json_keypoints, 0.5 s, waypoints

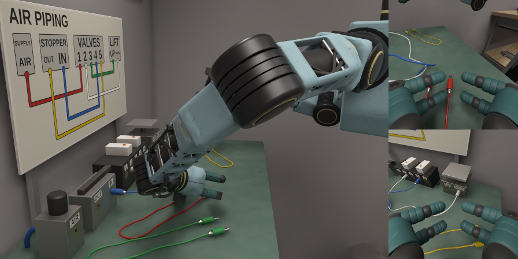R 624 13 153, 48 66 -57, 81 -59 0, 22, tips 19 -19 109, 19 19 109, -19 19 109, -19 -19 109. L 354 282 46, 11 -90 -41, -99 -13 0, 22, tips 19 19 109, 19 -19 109, -19 -19 109, -19 19 109. Base. Camera -128 888 380, 63 -73 -25, -76 -65 0
{"right": {"points": [565.9, -66.5, 221.9, 606.9, 25.1, 152.9, 640.9, 0.4, 153.0], "thumb": [18.6, -19.0, 108.9], "index": [18.6, 19.2, 109.3], "middle": [-18.6, 19.5, 108.6], "ring": [-18.6, -18.6, 109.0]}, "left": {"points": [339.8, 390.0, 95.2, 332.8, 278.9, 45.7, 374.3, 284.2, 45.6], "thumb": [18.6, 19.2, 109.1], "index": [18.6, -18.9, 109.4], "middle": [-18.6, -18.9, 109.1], "ring": [-18.6, 19.1, 109.0]}, "base": [0.0, 0.0, 0.000]}

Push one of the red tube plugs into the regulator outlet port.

{"right": {"points": [565.9, -66.6, 221.8, 607.1, 24.9, 152.8, 640.8, 0.4, 152.9], "thumb": [18.6, -19.1, 109.0], "index": [18.6, 19.2, 109.2], "middle": [-18.6, 19.5, 108.5], "ring": [-18.6, -19.2, 109.1]}, "left": {"points": [347.8, 386.9, 84.4, 340.9, 276.3, 35.4, 375.8, 279.7, 35.2], "thumb": [18.6, 16.2, 108.6], "index": [18.6, -14.9, 108.4], "middle": [-18.6, -14.9, 108.1], "ring": [-18.6, 15.1, 108.0]}}
